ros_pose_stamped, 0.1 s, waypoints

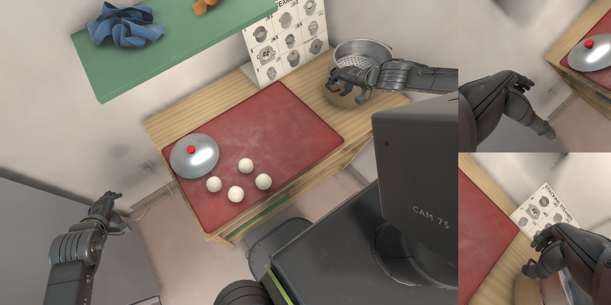R 424 -391 185, 22 -8 -97, 97 3 22, 36, tips 12 15 104, 18 64 105, 3 64 105, -10 64 102, -23 65 92. L 449 405 208, 9 -1 -100, -99 14 -9, 81, tips 13 10 103, 18 -89 104, 3 -90 105, -11 -90 102, -24 -88 86. Base. Camera 133 146 793, 44 -15 -89, -53 -84 -13
right_pose: {position: {x: 0.4240, y: -0.3913, z: 0.1847}, orientation: {x: 0.696, y: 0.709, z: 0.052, w: 0.107}}
right_gripper: {position: 0.0361}
right_thumb: {thumb_x: 0.0123, thumb_y: 0.0151, thumb_z: 0.1043}
right_index: {index_x: 0.0176, index_y: 0.0638, index_z: 0.1052}
right_middle: {middle_x: 0.0032, middle_y: 0.0637, middle_z: 0.1053}
right_ring: {ring_x: -0.0103, ring_y: 0.0641, ring_z: 0.1022}
right_little: {little_x: -0.0226, little_y: 0.0651, little_z: 0.0918}
left_pose: {position: {x: 0.4486, y: 0.4050, z: 0.2081}, orientation: {x: -0.656, y: 0.754, z: -0.034, w: 0.029}}
left_gripper: {position: 0.0806}
left_thumb: {thumb_x: 0.0127, thumb_y: 0.0103, thumb_z: 0.1033}
left_index: {index_x: 0.0177, index_y: -0.0890, index_z: 0.1043}
left_middle: {middle_x: 0.0033, middle_y: -0.0895, middle_z: 0.1052}
left_ring: {ring_x: -0.0105, ring_y: -0.0901, ring_z: 0.1021}
left_little: {little_x: -0.0237, little_y: -0.0879, little_z: 0.0857}
base: {forward: 0.0000, left: 0.0000, turn_left: 0.000}

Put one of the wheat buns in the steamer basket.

right_pose: {position: {x: 0.4397, y: -0.2902, z: 0.1570}, orientation: {x: 0.631, y: 0.769, z: 0.025, w: 0.099}}
right_gripper: {position: 0.0369}
right_thumb: {thumb_x: 0.0128, thumb_y: 0.0152, thumb_z: 0.1042}
right_index: {index_x: 0.0178, index_y: 0.0638, index_z: 0.1052}
right_middle: {middle_x: 0.0033, middle_y: 0.0636, middle_z: 0.1054}
right_ring: {ring_x: -0.0103, ring_y: 0.0637, ring_z: 0.1022}
right_little: {little_x: -0.0226, little_y: 0.0649, little_z: 0.0917}
left_pose: {position: {x: 0.4485, y: 0.4053, z: 0.2080}, orientation: {x: -0.656, y: 0.753, z: -0.034, w: 0.030}}
base: {forward: 0.0004, left: -0.0001, turn_left: 0.000}
